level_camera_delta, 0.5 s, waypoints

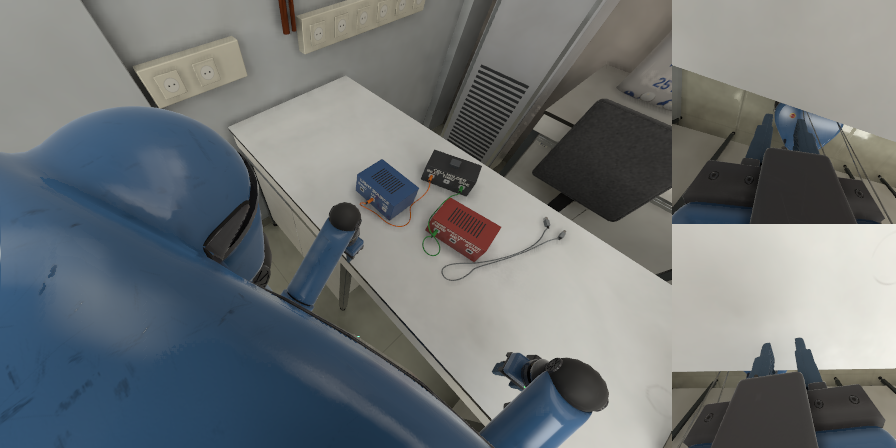R 415 720 20, 8 99 8, 75 -1 -66, 31. L 31 727 350, 4 100 6, 74 1 -67, 31. Base. Head 42 58. Camera 794, 0 85 53, 100 0 0

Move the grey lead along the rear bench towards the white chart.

R501502529499501501500 L501500500500500500500 B499499502
